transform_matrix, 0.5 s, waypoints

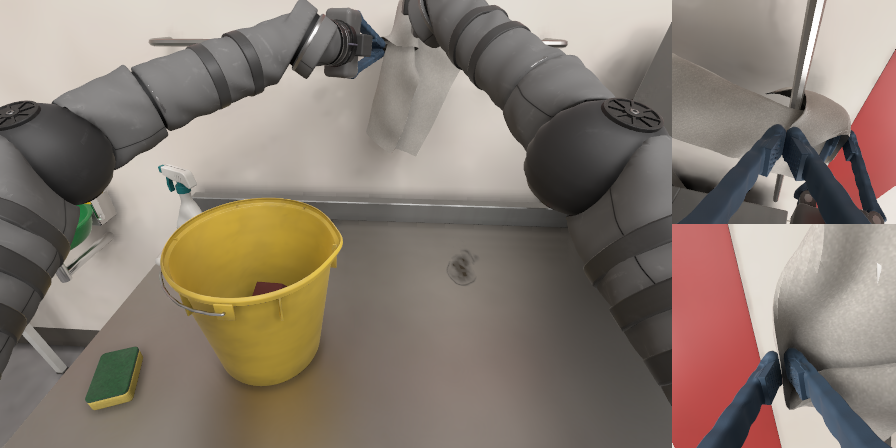R 933 -120 602, 100 -1 10, 10 1 -100, 2. L 842 -33 516, 88 -46 -10, 9 -5 99, 0. Head 3 33. Camera 109 5 567, 83 5 -55, 6 -100 0
right matrix: -0.006 0.098 0.995 0.933 -1.000 0.006 -0.007 -0.120 -0.007 -0.995 0.098 0.602; gripper: 0.002
left matrix: 0.458 0.090 0.884 0.842 0.889 -0.045 -0.456 -0.033 -0.001 0.995 -0.101 0.516; gripper: 0.000
head: 0.059 0.580

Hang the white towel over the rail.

right matrix: -0.006 0.099 0.995 0.933 -1.000 0.006 -0.006 -0.120 -0.006 -0.995 0.099 0.602; gripper: 0.000
left matrix: 0.491 -0.120 0.863 0.892 0.871 0.069 -0.486 -0.073 -0.001 0.990 0.139 0.514
